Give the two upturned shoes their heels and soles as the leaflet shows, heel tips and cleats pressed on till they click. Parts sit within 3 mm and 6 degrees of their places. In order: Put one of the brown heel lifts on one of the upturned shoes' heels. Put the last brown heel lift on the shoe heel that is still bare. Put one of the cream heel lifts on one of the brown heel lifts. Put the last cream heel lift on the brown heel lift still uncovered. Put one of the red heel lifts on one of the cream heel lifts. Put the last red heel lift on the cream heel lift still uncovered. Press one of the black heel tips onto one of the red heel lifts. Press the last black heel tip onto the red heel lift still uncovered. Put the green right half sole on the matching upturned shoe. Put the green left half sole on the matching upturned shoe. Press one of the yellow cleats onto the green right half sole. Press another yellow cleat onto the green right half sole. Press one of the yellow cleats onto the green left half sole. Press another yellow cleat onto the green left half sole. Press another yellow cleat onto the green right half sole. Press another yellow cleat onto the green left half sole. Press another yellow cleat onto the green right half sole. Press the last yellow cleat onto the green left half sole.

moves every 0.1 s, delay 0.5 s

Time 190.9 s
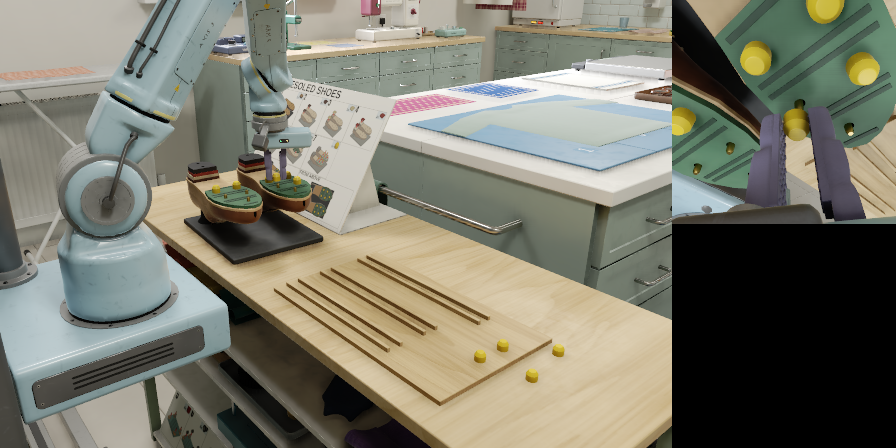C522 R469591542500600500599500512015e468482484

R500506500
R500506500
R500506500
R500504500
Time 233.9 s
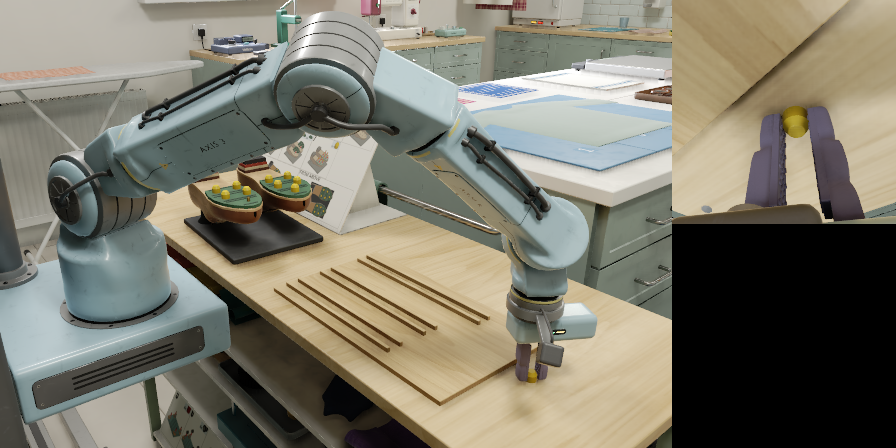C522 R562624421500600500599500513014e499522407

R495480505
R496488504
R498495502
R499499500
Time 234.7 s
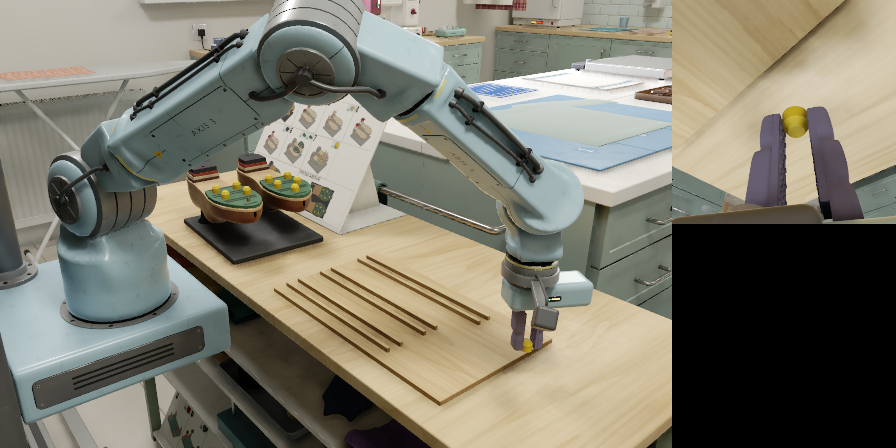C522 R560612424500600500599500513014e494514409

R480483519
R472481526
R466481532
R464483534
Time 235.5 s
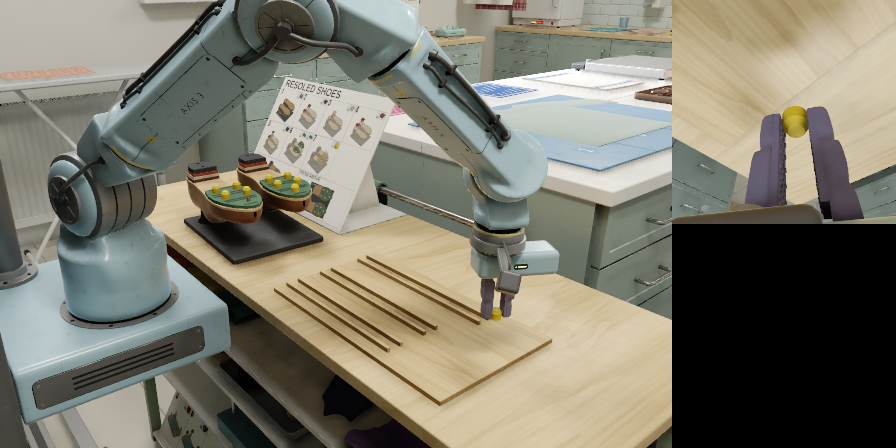C522 R548604435501600500599499513014e487501414

R462490535e484480522
R462490536e484481523
R463491536e484484523
R463493535e485486523
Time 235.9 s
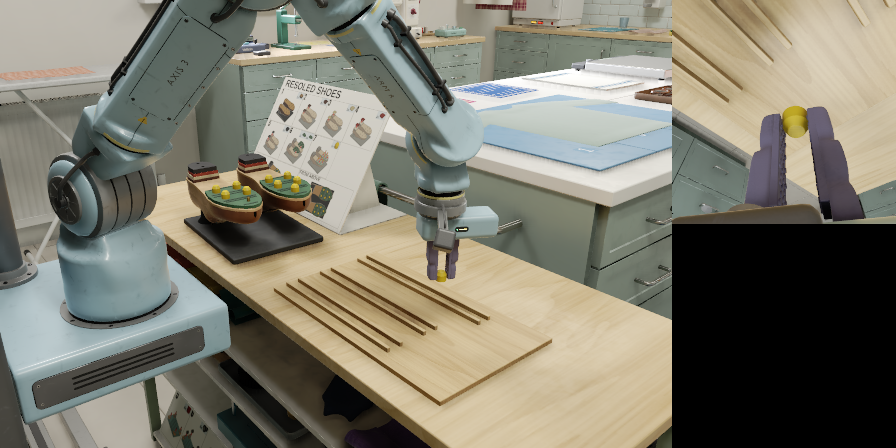C522 R531597451500600501599500513014e479490422

R462493536e484486525
R463493536499500500500e485488525
R462494536
R463495535
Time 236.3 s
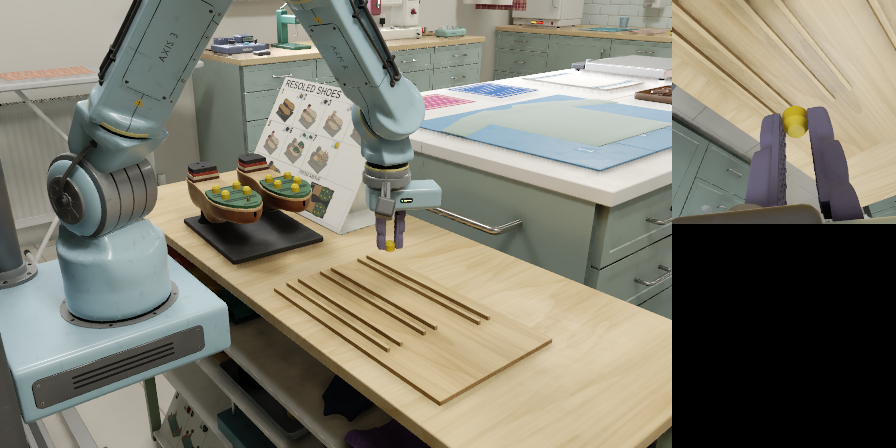C522 R515593467500600501599500513014e472481432

R463496536
R463497536
R462497536
R462498537
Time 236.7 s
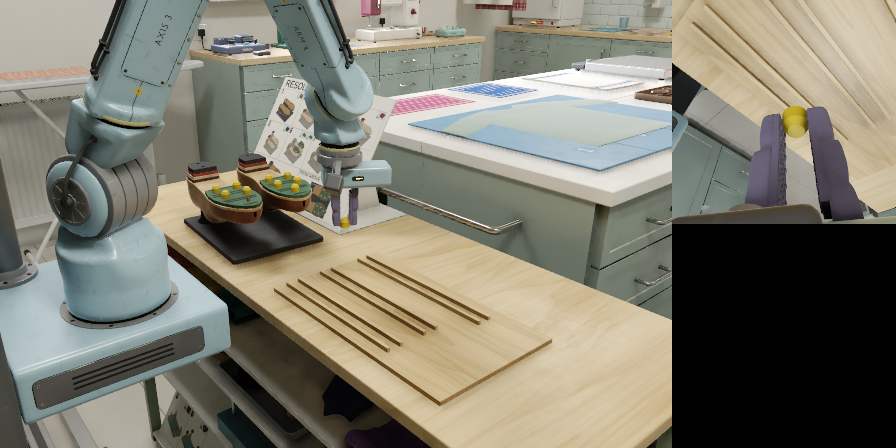C522 R498590483501600500599499513014e464475443

R462500537
R463501535
R466503533
R468505531e504505526
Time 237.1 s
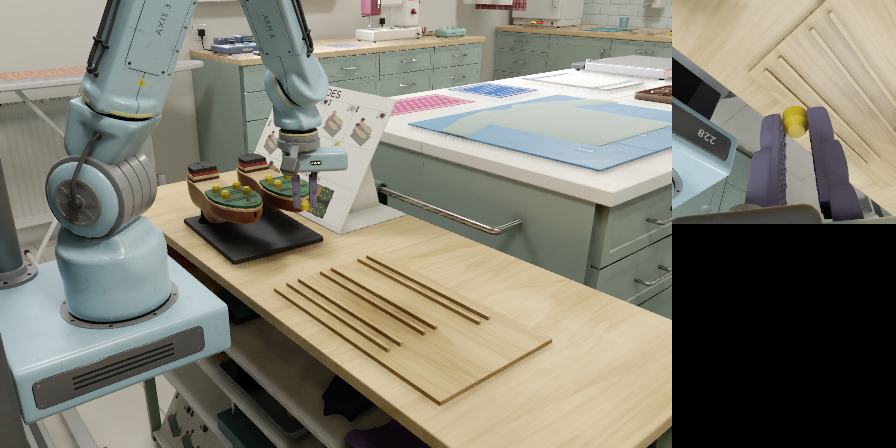C522 R481588499500600500599500513014e459472455

R477506524
R485505515500501500500
R493503507
hold
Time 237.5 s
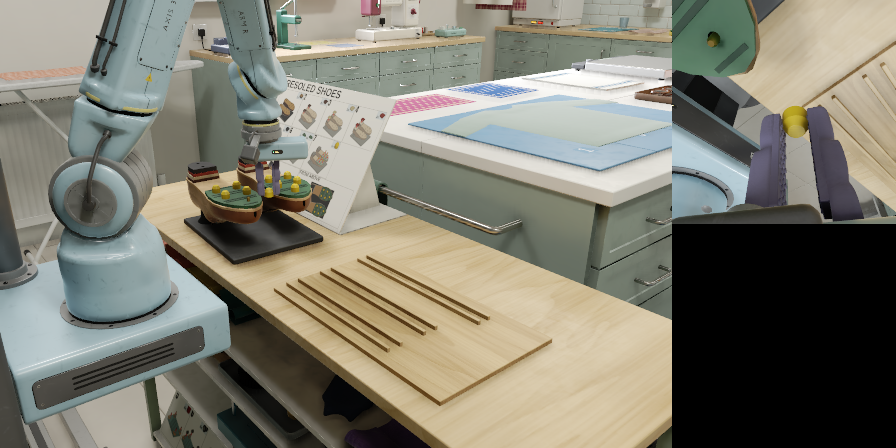C522 R464589515500600500599500513014e456472467

hold
R501501499
R501503499
R500505500
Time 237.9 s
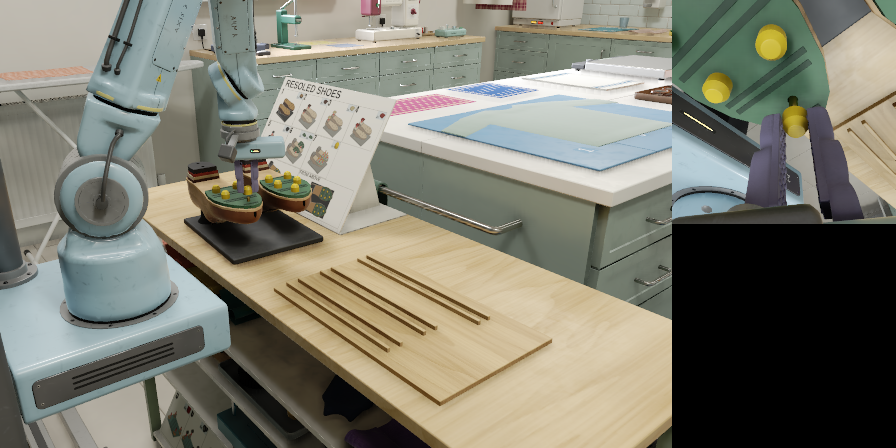C522 R457591523500600500599500512014e458474474

R500505500
R500505500
R500506500
R500507500
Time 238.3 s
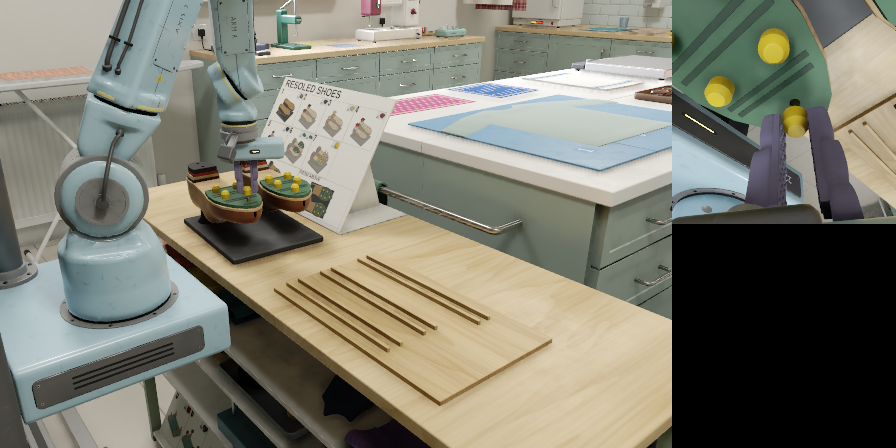C522 R457592523500600500599500512014e458474474

R500506500
R500505501
hold
hold
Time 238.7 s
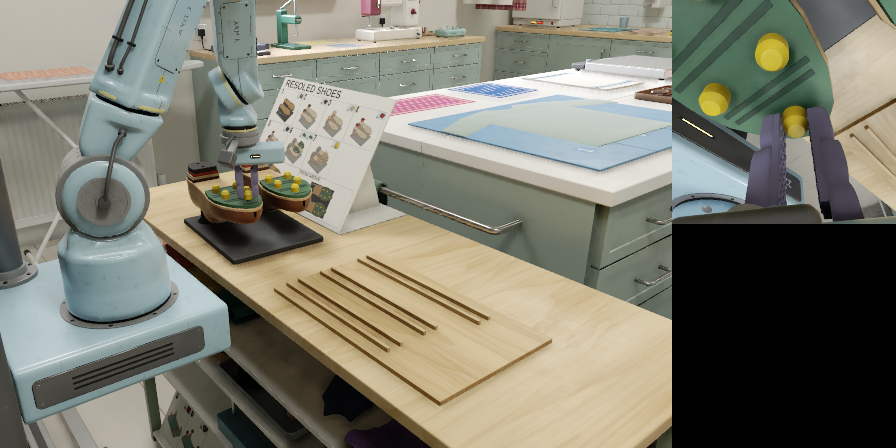C522 R457594523500600500599500512014e459475476

R500502500
R500499500
hold
hold
hold
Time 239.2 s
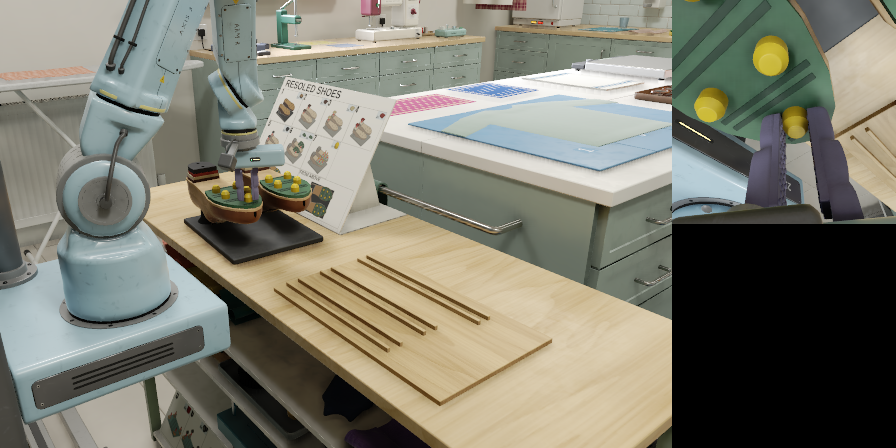C522 R457595522501600500599499512014e459476477

hold
hold
R500499500500500500514
R500499500500500500512
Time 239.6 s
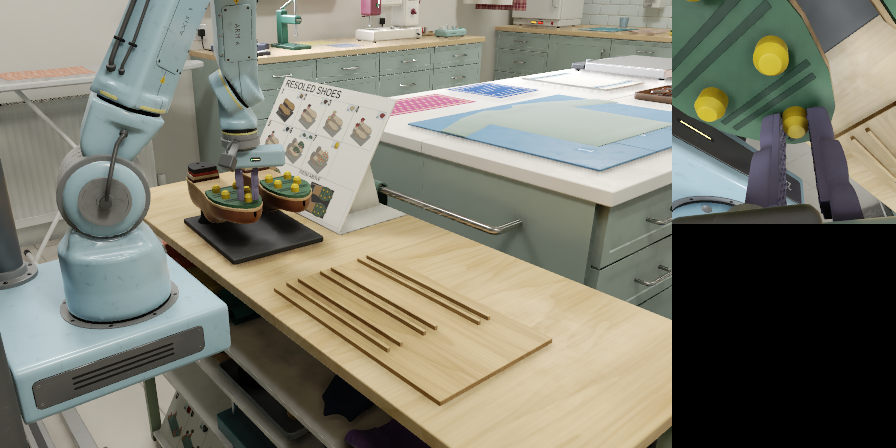C522 R457595522500600500599500512014e459476477

hold
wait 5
R500499500
R499497499
R499493499
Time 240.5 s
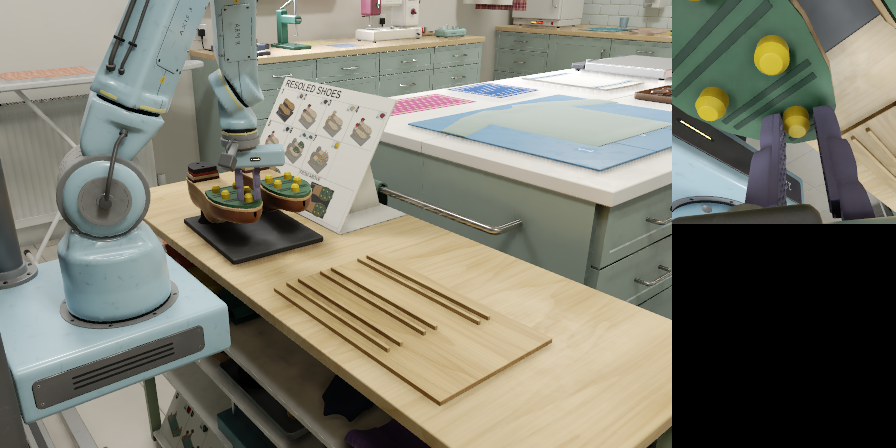C522 R457594522500600500599500512026e459475477

R499488500
R500481500
R500473499
R498470497
R497471495
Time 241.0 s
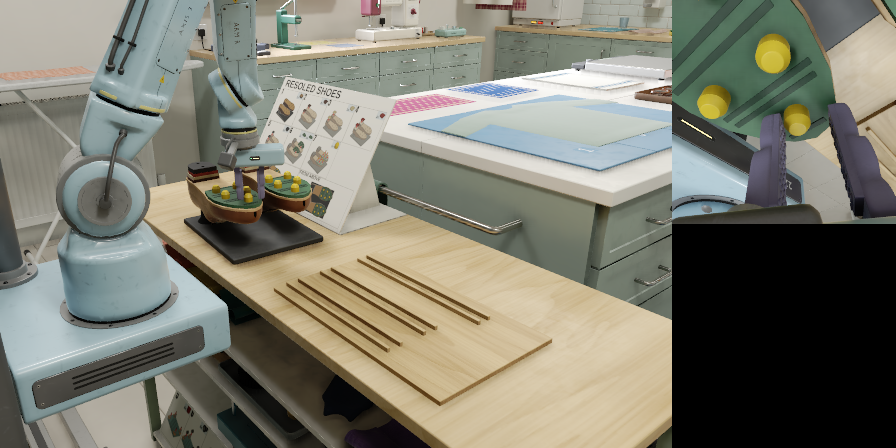C522 R457593522500600500599500512026e458475475

R496474493
R495478490
R493482488
R492488485
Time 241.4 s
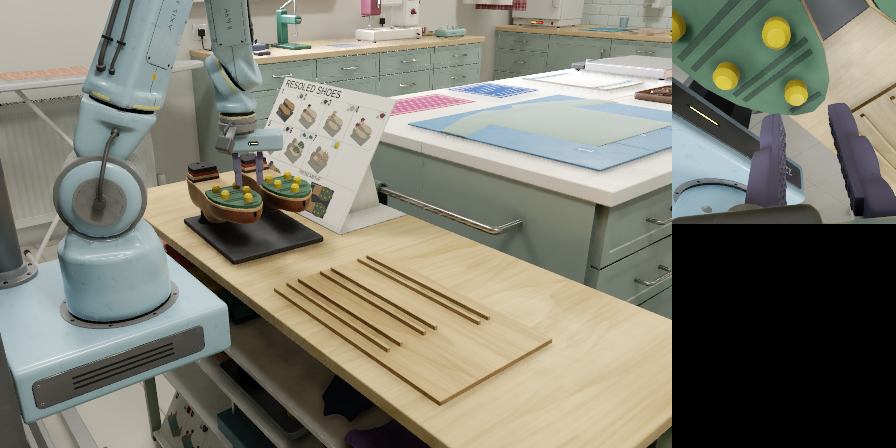C522 R457584522500600500599500512026e450470467

R492492485
R493494486
R494496490
hold
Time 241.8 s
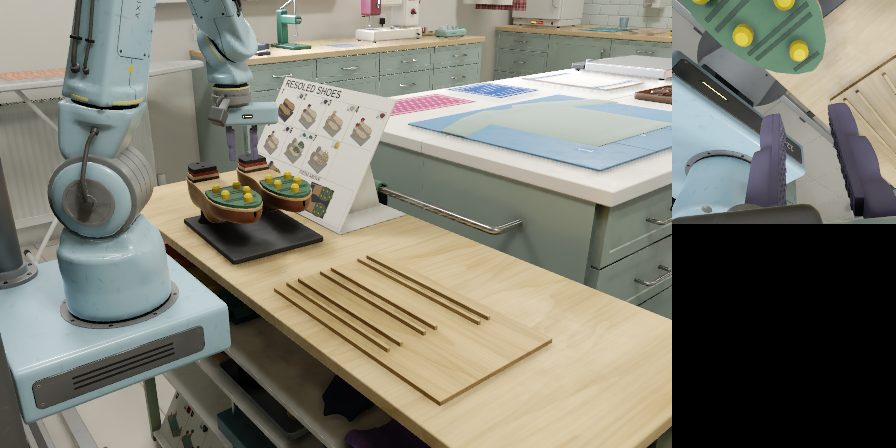C522 R455572518500600500599500512026e431465461

hold
hold
hold
hold
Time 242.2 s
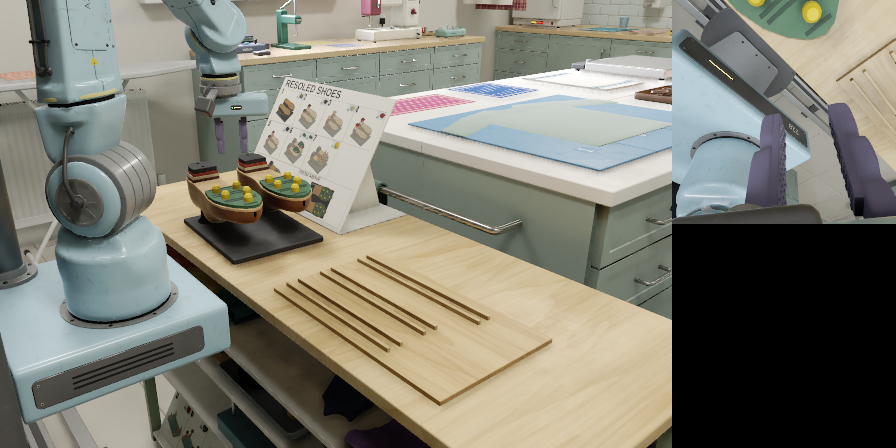C522 R451569512500600500599500512026e411465463

hold
hold
hold
hold
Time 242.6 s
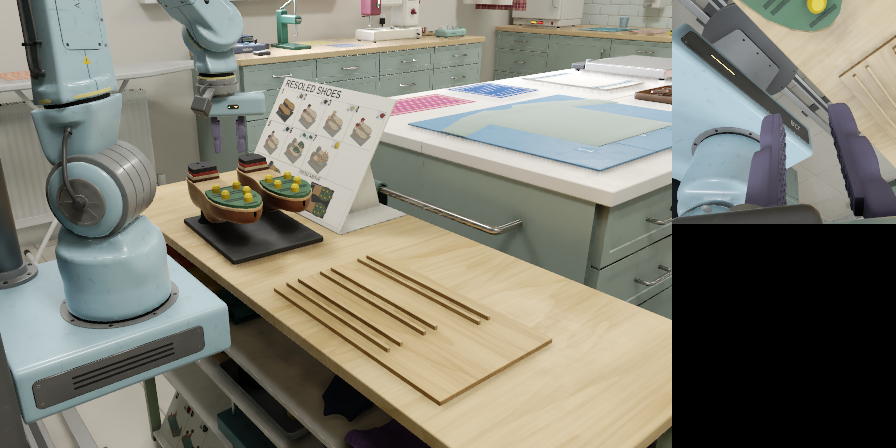C522 R451569511500600500599500513026e410465463

hold
hold
hold
hold
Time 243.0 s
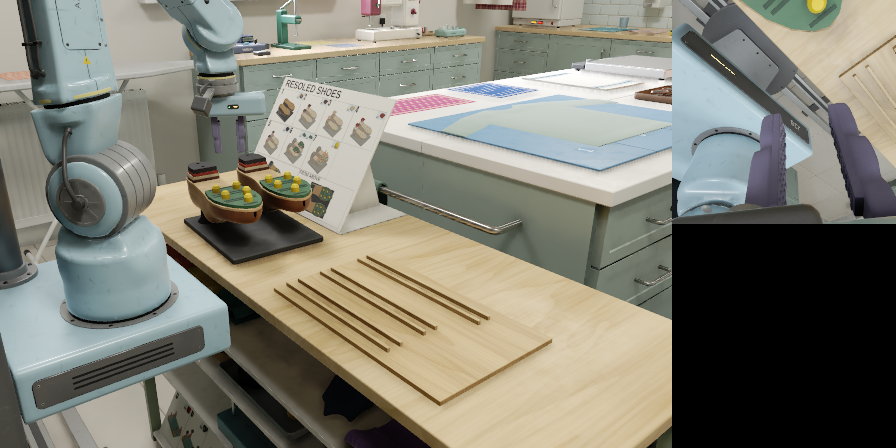C522 R451569511500600500599500513026e411465463

hold
hold
hold
hold
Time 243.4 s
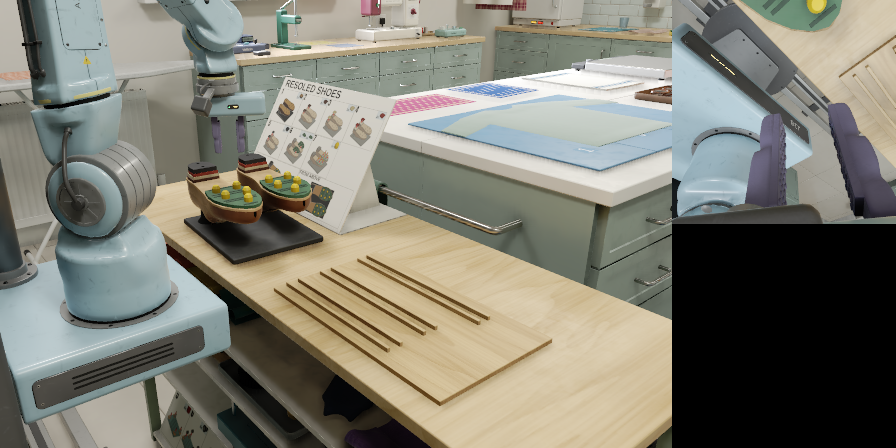C522 R451569511500600500599500513026e411465463

done
